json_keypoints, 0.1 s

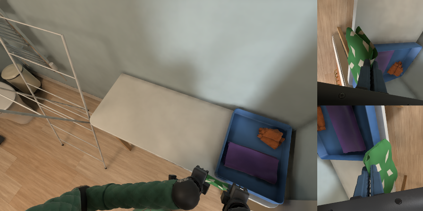R 492 -236 185, 50 5 -86, -87 0 -50, 4. L 493 -123 182, 48 -24 -84, 87 0 50, 3. Base. Camera 368 -44 953, 41 27 -87, 43 -90 -8
{"right": {"points": [431.6, -241.2, 289.0, 502.1, -235.5, 191.4, 481.3, -235.6, 179.3]}, "left": {"points": [435.3, -93.8, 282.8, 503.6, -123.2, 187.9, 483.4, -123.2, 176.2]}, "base": [0.0, 0.0, 0.000]}

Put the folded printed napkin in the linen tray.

{"right": {"points": [432.1, -266.4, 290.7, 500.8, -261.0, 191.9, 483.5, -261.0, 181.9]}, "left": {"points": [434.5, -119.4, 282.8, 501.4, -148.9, 187.1, 483.8, -148.9, 177.0]}}
